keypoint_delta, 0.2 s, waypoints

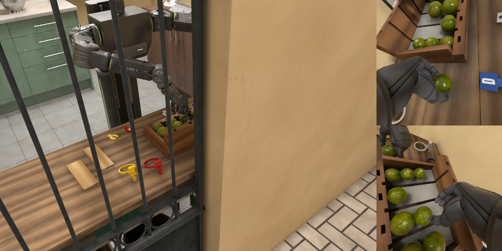R -60 718 1114, -14 99 4, 96 15 -24, 30, tips 13 18 105, 20 60 105, 5 61 105, -8 34 55, -18 33 50. L 90 811 1300, -5 97 24, 23 -22 95, 26, tips 13 -13 104, 13 -65 105, 5 -38 53, -8 -35 47, -18 -35 43. Base. Camera 841, -2 57 82, 100 3 0

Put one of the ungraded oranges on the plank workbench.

R499505501498499500506500498t500499499i500501501m500500500r500500500l500500500 L499505499498503486505496515t501487498i502512498m500500500r500500500l501501501 B500500500
